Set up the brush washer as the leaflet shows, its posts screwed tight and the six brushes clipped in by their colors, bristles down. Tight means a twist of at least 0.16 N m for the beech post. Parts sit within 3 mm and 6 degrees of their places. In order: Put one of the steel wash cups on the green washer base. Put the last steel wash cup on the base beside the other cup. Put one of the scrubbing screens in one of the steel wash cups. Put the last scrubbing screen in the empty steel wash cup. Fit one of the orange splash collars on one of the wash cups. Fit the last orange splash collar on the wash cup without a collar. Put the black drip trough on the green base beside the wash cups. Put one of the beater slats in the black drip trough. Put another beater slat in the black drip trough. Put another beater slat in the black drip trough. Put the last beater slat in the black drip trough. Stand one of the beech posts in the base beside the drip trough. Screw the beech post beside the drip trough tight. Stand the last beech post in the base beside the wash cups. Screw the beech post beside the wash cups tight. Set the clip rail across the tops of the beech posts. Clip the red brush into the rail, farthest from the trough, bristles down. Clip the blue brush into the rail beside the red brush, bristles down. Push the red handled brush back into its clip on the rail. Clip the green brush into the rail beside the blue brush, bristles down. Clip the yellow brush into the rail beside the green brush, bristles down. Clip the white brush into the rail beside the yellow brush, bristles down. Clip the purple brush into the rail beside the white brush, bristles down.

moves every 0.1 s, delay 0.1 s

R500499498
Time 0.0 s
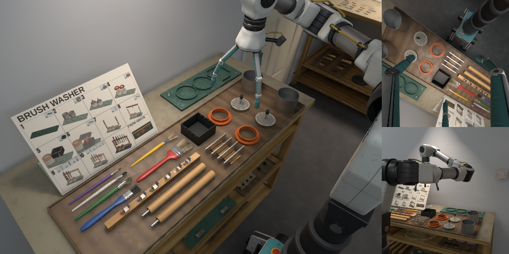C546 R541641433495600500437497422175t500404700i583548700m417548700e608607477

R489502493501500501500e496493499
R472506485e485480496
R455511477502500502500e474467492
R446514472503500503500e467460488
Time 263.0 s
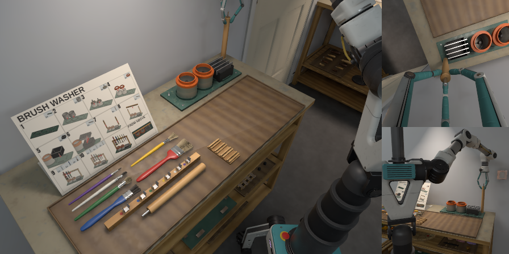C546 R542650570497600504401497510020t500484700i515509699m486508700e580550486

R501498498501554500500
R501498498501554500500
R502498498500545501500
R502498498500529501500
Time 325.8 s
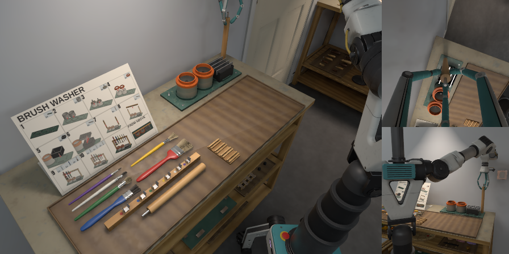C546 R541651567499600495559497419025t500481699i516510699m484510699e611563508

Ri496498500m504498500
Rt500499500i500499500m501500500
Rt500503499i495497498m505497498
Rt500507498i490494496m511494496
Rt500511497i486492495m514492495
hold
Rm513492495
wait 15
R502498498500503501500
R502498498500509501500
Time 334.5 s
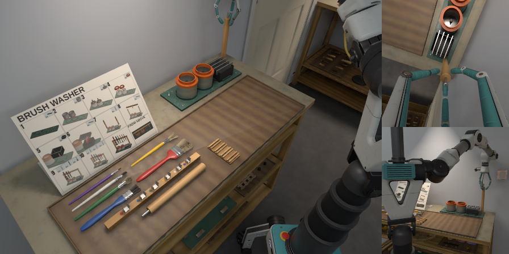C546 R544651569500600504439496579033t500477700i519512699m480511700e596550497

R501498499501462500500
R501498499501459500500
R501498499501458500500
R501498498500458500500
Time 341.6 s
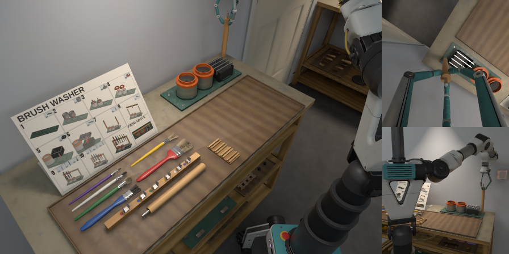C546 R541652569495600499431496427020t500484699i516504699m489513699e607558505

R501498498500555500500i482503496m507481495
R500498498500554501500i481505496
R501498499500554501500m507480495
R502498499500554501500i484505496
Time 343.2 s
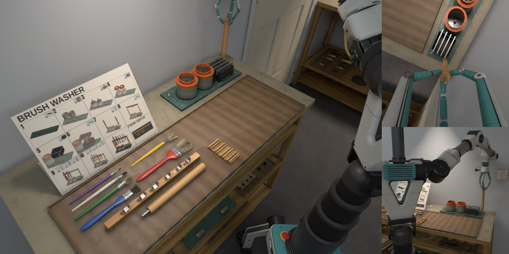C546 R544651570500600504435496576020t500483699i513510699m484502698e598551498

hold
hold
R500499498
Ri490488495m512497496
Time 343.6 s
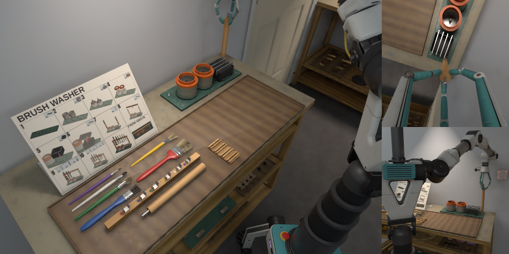C546 R544651570500600504442497581020t500482699i514509699m485504699e597551497

R501499498500500500500t500510497i492491497m509498498
Rt500503499i497497499m503499499
Rt500499500i500501500m499500500
Rt500499500i501501500m499500500
Rt500498500i502501500m498501500
Rt500498500i502501500m498501500
R502498499t500496500i503501500m497502500
Rt500498500i503501500m497503500
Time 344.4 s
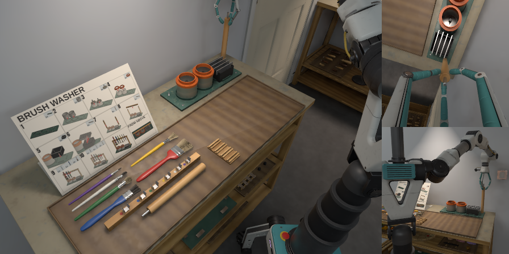C546 R544652570500600504442497581026t500479699i517510699m482506699e597552498

Rm498504500
hold
Rm500503500
hold
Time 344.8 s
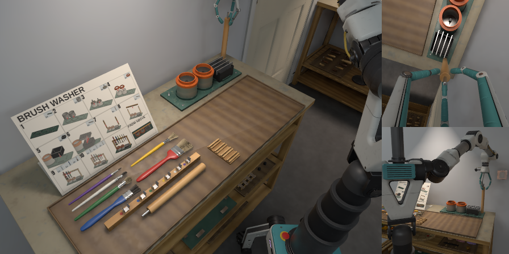C546 R544651570500600504442497581032t500477699i519511699m480510699e597552498

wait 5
R501498497500493500500
R501498497500481500500
R501499497500469500500
R501499497501462500500
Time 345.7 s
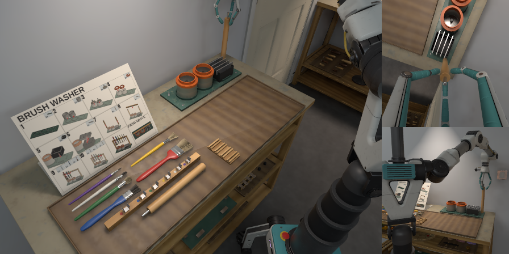C546 R544651570500600504437497577033t500477699i519511699m480511699e597552498

R502499497501459500500
R502498497500458500500
R502498497500458500500
R502499497500458500500
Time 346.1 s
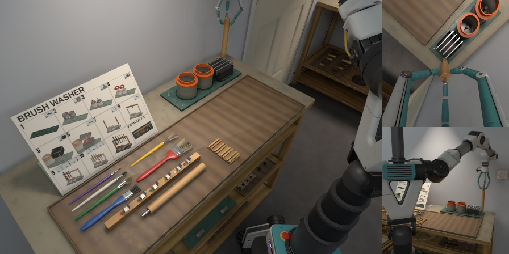C546 R543651570498600505410496544033t500477699i519511699m480511699e600553500

R501499498500458501500
R501498497500458500500
R501498498500458500500
R501498498501458500500
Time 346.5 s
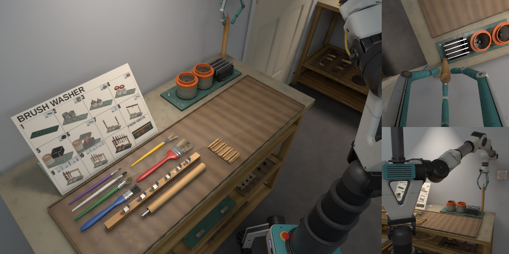C546 R542651570496600503400496498033t500477699i519511699m480511699e603555502

R501498498501458500500
R501498498501458500500
R501498498500458500500
R501498498500458500500
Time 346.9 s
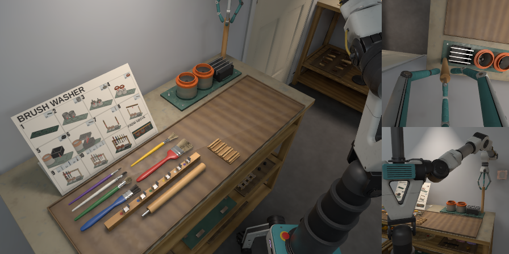C546 R541651570495600502411496454033t500477699i519511699m480511699e606557504

R502499497500459500500
R502499497500458500500
R502498498501458500500
R501498498500458500500
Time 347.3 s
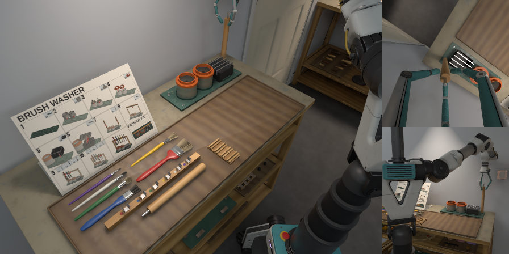C546 R541651569495600499442496419033t500477699i519511699m480511699e608559506

R502499498500458500500
R502499498500458500500
R501498498501458501500
R501498498501459501500
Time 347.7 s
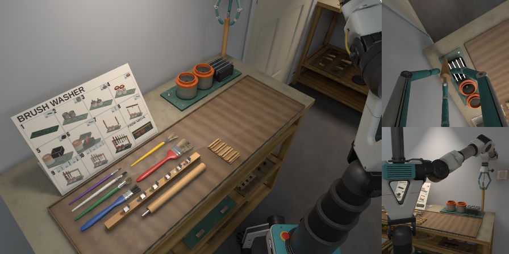C546 R540651568496600497484496401033t500477699i519511699m480511699e609561507

R501498498501459500500
R502498498500458500500
R501499497500458500500
R502499498500465500500
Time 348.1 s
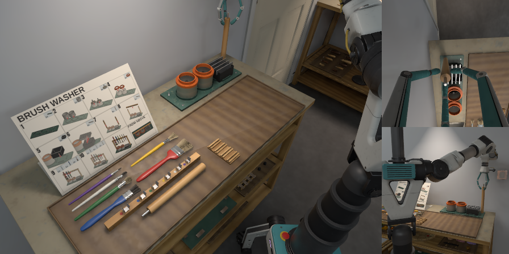C546 R540651567497600496530497405033t500477699i519511699m480511699e611563508

R502498498500477500500
R502498498
hold
hold
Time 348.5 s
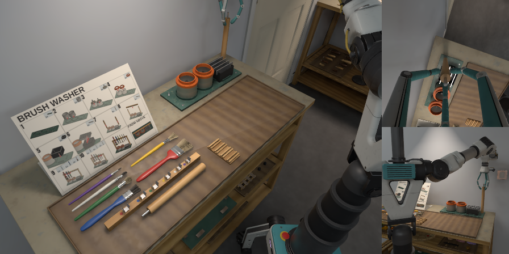C546 R541651566499600495558497419033t500477699i519511699m480511699e611564509

hold
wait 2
Rt500505500i496498500m504498500
hold
Rt500505500i496498500m504498500
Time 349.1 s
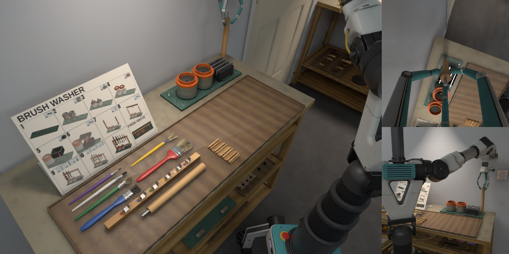C546 R541651566499600495558497419028t500480699i518510699m482510699e611564509

Rt500505500i496498500m504498500
Rt500501500i496497500m504498500
Rt500499500i500499500m504498500
Rt500504499i495497498m504498499
Rt500510497i490494496m509495496
Ri489494496m509495496
hold
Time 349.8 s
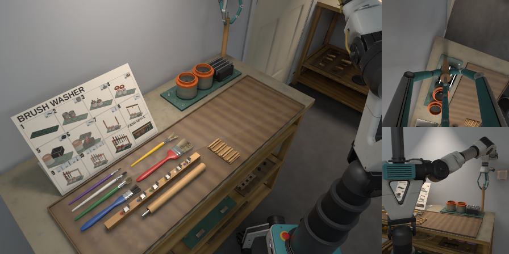C546 R541651566499600495558497419021t500483699i515509700m486508699e611564509

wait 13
R502498497500509500500
R502498497500525500500
R502498497500540500500
R502498498500550500500
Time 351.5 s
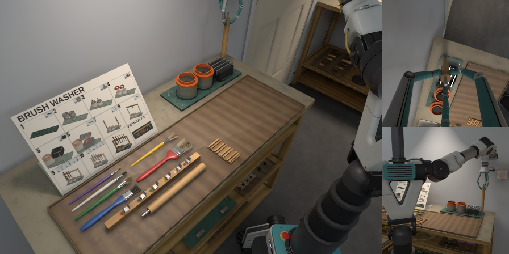C546 R541651566498600495551497414020t500484699i516508699m486509699e611564509

R502498498500553500500t500509497i487497496m507492497
R502498497500554500500t500510497i484499496m507488497
R502498497500554500500t500511497i483501496m508484496
R501498497500554500500i482504496m507481495
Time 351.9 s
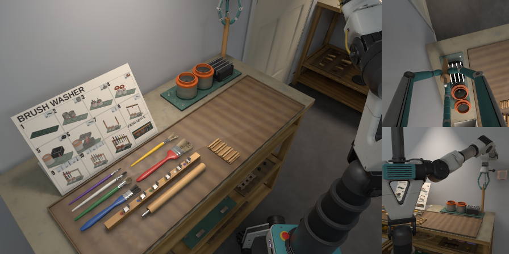C546 R540652568496600497498497400020t500484699i516503699m489514699e610562508

R502498498500555500500t500512496i482503495
R501498498500555500500i484503495
R501498499500555500500i486500496m506481495
R502498499500555500500
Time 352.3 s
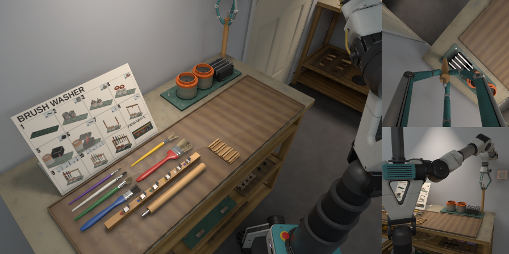C546 R541652569495600499442496418020t500483699i513508699m490513699e608559506

R502498499500549501500i493495497
R503498498500538500500
R504499498500528500500i490494496m505482495
R503499496500521500500i489492496
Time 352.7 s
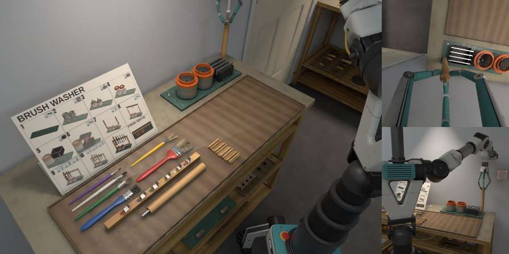C546 R541651570495600502408496460020t500482699i512511699m486508699e606557504

R501498497500519500500i487490495m510491495
R500498497500518500500i487489495m512501497
R499498498500518500500i487488495m514504498
R499498498500518500500i487489495m514505497
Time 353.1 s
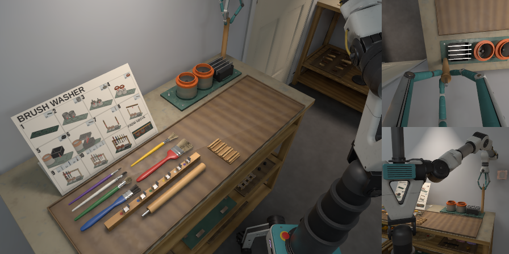C546 R542651570496600503402496482020t500485699i514511699m484499698e605556503

R500498498500518500500
R501499498500524500500m515504497
R501499498500534501500
R502498497500544501500
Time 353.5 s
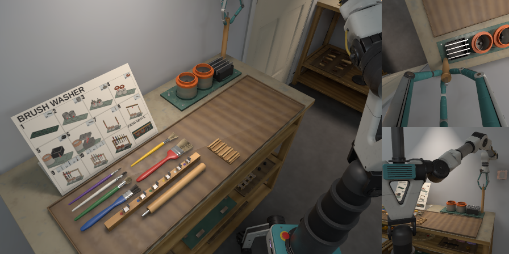C546 R543651570497600503400497503019t500485699i517508699m485502698e603555502

R501499497500551501500
R501499497499553500500t500509497i481495494
R500499497499554500500i480498494m513496495
R501499498500545500500t500508498i479501495m513492495
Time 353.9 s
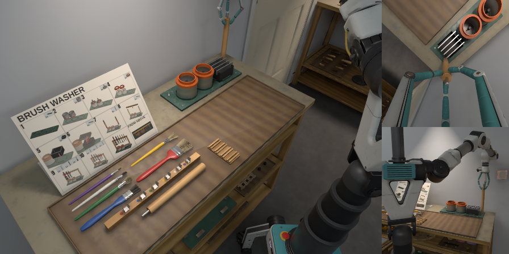C546 R544651570498600505414496552020t500486698i519503699m487510699e601553500

R501498499500530500500i479504495m512489495
Ri478507495m510486495
Rm510484495
Ri480506495m509484495
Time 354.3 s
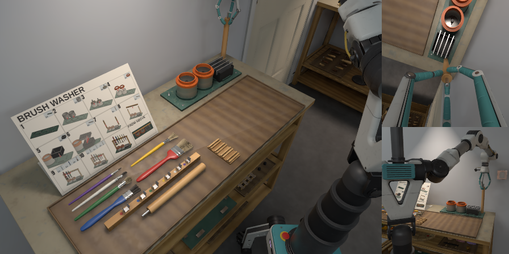C546 R545651569501600504441497581019t500487698i517501699m487513699e598551498

Rm510484495
R502499499t500506498i485504496m508489496
Rt500502499i495502499m503497499
Rt500499500i500501500m500502500
Rt500498500i501501500m500502500
Rt500498500i501501500m499502500
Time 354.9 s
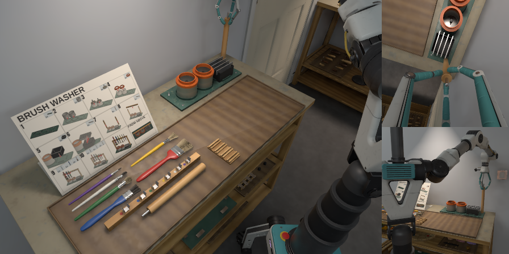C546 R545651569501600504442497581022t500485699i518502699m485512699e598551498

Rt500498500i501502500m498501500
Rt500495500i503504500m496502500
Rt500495501i502507500m496500500
Rt500495501i500507500m497499500
Rm498498500
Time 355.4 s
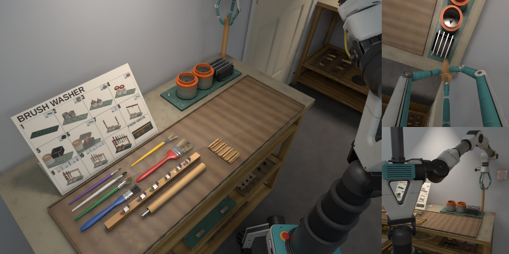C546 R545651569501600504442497581031t500480699i522506699m482514699e598551498

hold
hold
Rm500499500
hold
hold
Ri499501500
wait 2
R501498498500493500500
R501498498500481500500
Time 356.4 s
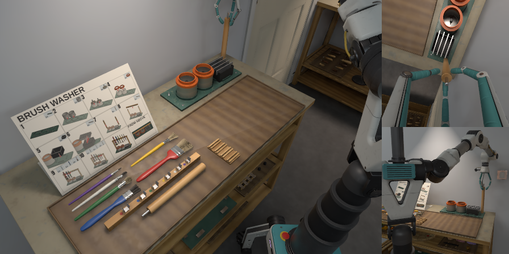C546 R545651569501600504442497581033t500477700i520512699m480511699e598551498

R500498498500469500500
R501498499500462500500
R501499499500459500500
R501499498500458500500
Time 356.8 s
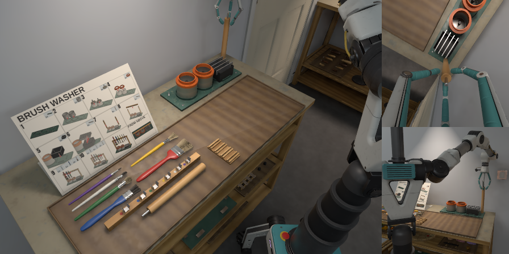C546 R544651570499600504423497563033t500477700i520512699m480511699e600552499

R501499498500465500500
R501498498501477500500
R501498498
R501498498
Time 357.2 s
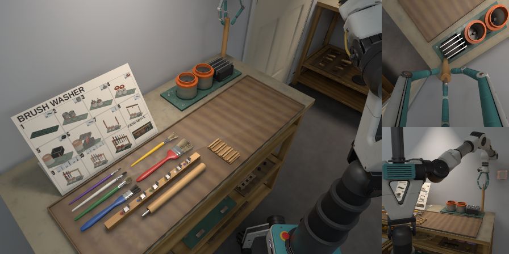C546 R543651570498600504404497528033t500477700i520512699m480511699e602554501

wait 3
R501499498
hold
hold
Rt500505500i496498500m504498500
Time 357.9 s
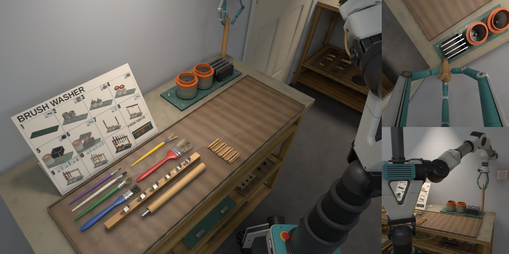C546 R543651570498600504403497525033t500477700i520512699m480511699e602554501

hold
Rt500505500i496498500m504498500
Rt500505500i496497500m504498500
Rt500501500m504497500
Rt500502500i499499500m501499500
Rt500506498i494496498m506496498
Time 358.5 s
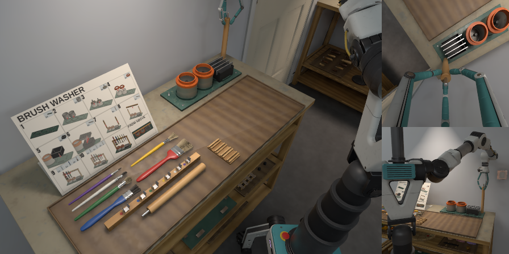C546 R543651570498600504403497525022t500483700i516510700m485509700e602554501

Rt500510496i489493495m512494495
Rt500512495i486491494m514492494
hold
Rt500509497i489493496m511494496
Rt500508498i491494497m509495497
hold
hold
Rt500508498
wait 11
R501498498500502500500
R501498498500506500500
R501498498500510500500
R501498498500513500500
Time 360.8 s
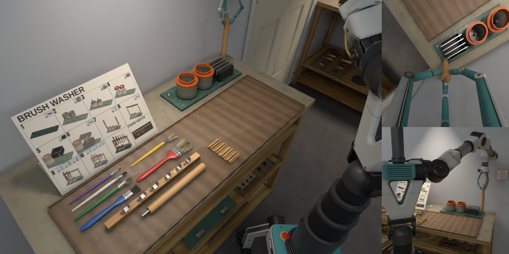C546 R543651570498600504404497527021t500484699i515509699m485508699e602554501

R501498498500514501500
R501498498500514501500
R502498498500514501500i489497497m508493497
R502498498500514500500
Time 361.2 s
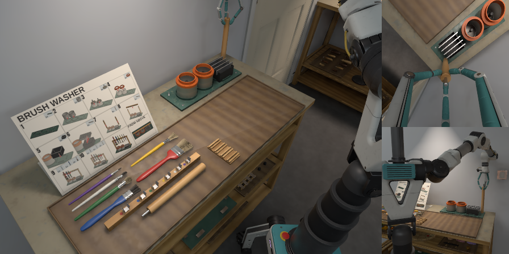C546 R543651570498600504409497541021t500484699i516508699m486509699e601554501

R501498498500514500500t500509497i486497496m509490496
R501498498500514500500t500510497i484497495m510488495
R501498498500514500500t500511497m510487495
R501498498500514500500i483498495
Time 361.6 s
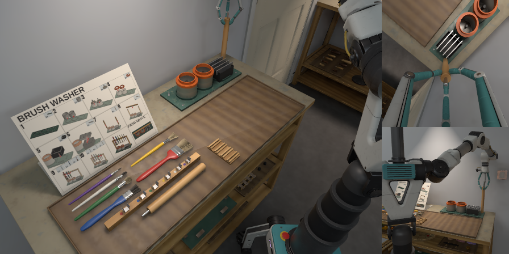C546 R544651570499600504416497554020t500484699i516507699m487510699e600553500

R501498498500513500500
R501498498500510500500i482500495m509486495
R501498498500508500500
R501498498500506500500i482501495m508484495
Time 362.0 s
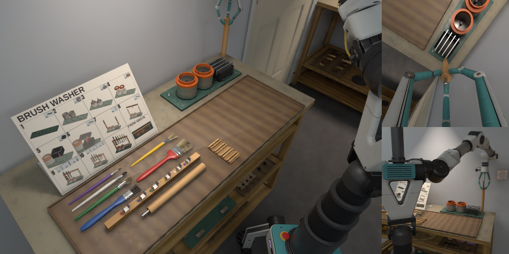C546 R544651570500600504424497565020t500484699i516506699m487511699e599552499

R502498498500505500500
R502498498500505500500
R502498498500505500500
R502498499500505500500
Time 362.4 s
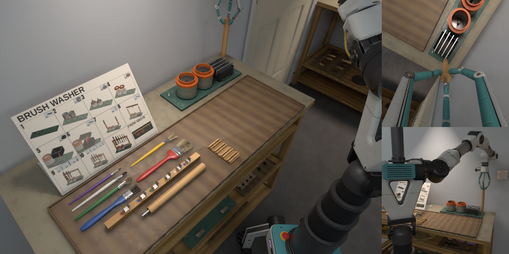C546 R544651569500600504428497569020t500484699i515507699m487511699e599552499

R502498499500506500500i483502495m508483495
R502498498500499500500
hold
hold
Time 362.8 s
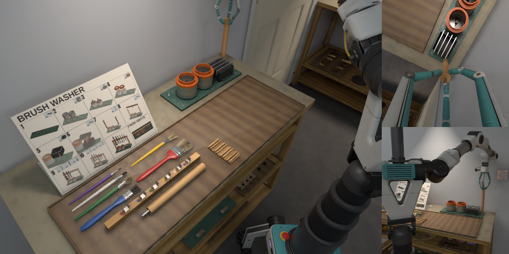C546 R544651569500600504431497572020t500484699i515507699m486511699e598552499

hold
hold
Rt500506498i492500498m505491498
Rt500501500i503496501m500501500
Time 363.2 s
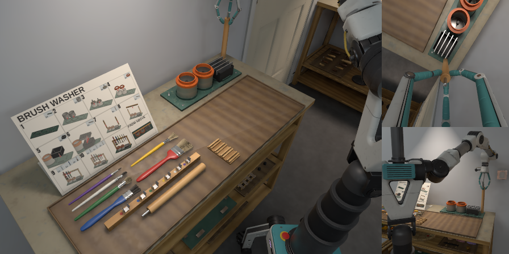C546 R544651569500600504429497570021t500484699i511513698m486510699e599552499

Rt500499500i504496501m499501500
Rt500499500i504497500m498501500
Rt500498500i503498500m498501500
Rt500498500i503499499m497501500
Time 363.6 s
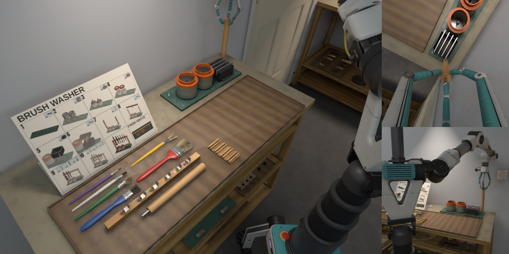C546 R544651569500600504429498570025t500482700i517510699m484512699e599552499

Rt500496500i504500500
Rm498501500
Ri501501500m499500500
Rt500499500m498499500
Ri500501500
Rm499499500
hold
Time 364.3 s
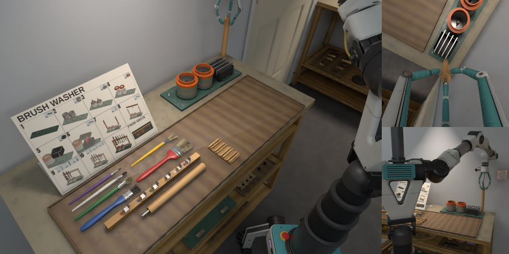C546 R544651569500600504429498570033t500477700i520511699m480512700e599552499

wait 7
R501499498500495500500
R501499498500485500500
R501499498500476500500
R501498499500471500500
R502498499501469500500
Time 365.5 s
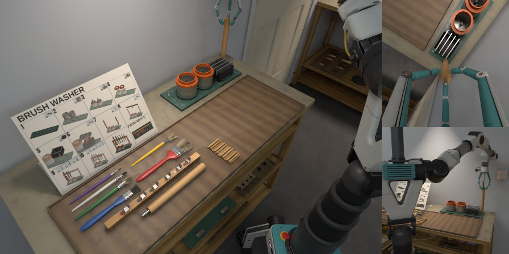C546 R544651569500600504421498561033t500477700i520511699m480512700e599553500

R501498499501469501500
R502499498500474500500
R502498498500483500500
hold
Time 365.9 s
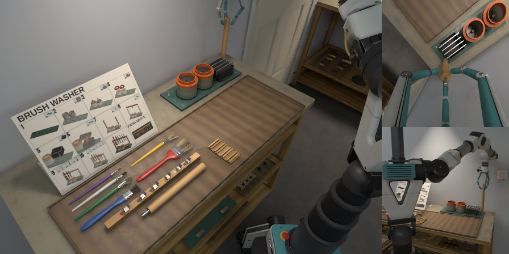C546 R543651570498600504405497532033t500477700i520511699m480512700e601554501

hold
hold
hold
R501499498
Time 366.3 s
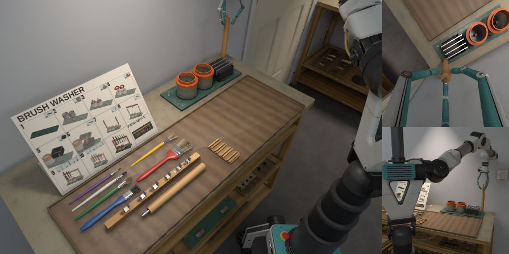C546 R543651570498600504403497525033t500477700i520511699m480512700e602554501

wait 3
Rt500506500i496498500m504497500
hold
Rt500506500i496498500m504497500
Rt500501500i496498500m504497500
Ri501500500m505497500
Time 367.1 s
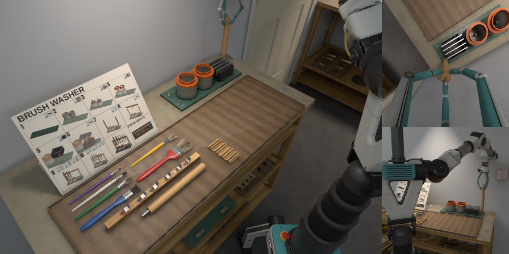C546 R543651570498600504403497525024t500483700i516509700m484509700e602554501

Rt500507498i494496498m507496498
Rt500516494i482490493m518490492
Rt500519493i478488491m521488490
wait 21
R501498498500502500500
R501498498500506500500
R501498498500510500500
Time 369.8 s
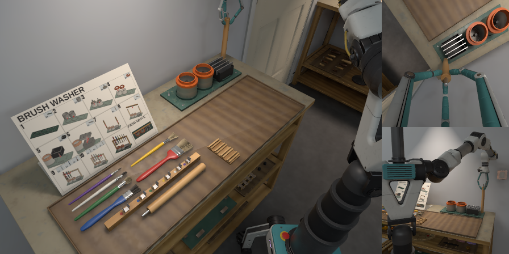C546 R543652570498600504403497526020t500485699i515509699m486508699e602554501

R502498498500513500500
R502498498500514500500
R502498498500514501500
R501498498500514500500t500517494i477490491m519485491
